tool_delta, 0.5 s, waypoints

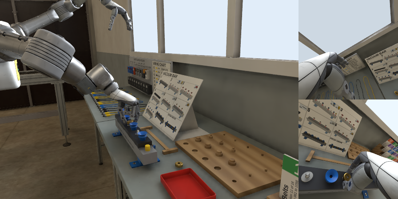R -97 320 917, 0 100 2, 100 0 -10, 11, tips 15 31 134, 17 69 135, 7 47 70, -11 44 62. L -159 -91 1338, 0 100 0, -84 0 -54, 104, tips 9 10 133, 25 -112 135, 6 -113 135, -11 -113 131. Camera 415, -1 24 97, 100 5 0

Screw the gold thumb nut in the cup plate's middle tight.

R501499501500499546489t501512497i502486496m500501498r500501499 L500500500
